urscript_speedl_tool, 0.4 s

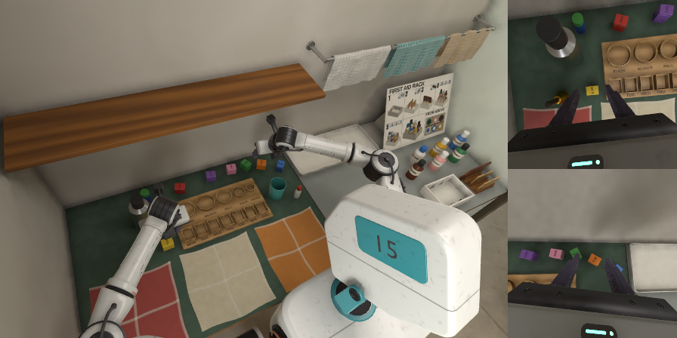R 143 914 792, -15 87 48, 95 0 30, 61. L -175 933 443, -12 97 23, 88 0 47, 64. Base. Camera 1792, 9 79 61, 99 -12 0

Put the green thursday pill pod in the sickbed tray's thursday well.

speedl(in_tool([-0.001, -0.042, 0.045, 0.28, 0.00, -0.50]), a=5) # right
rq_move(145) # right
speedl(in_tool([0.000, 0.000, 0.000, 0.00, 0.00, 0.00]), a=5) # left
rq_move(128) # left
set_base([0.000, 0.000, 0.000])
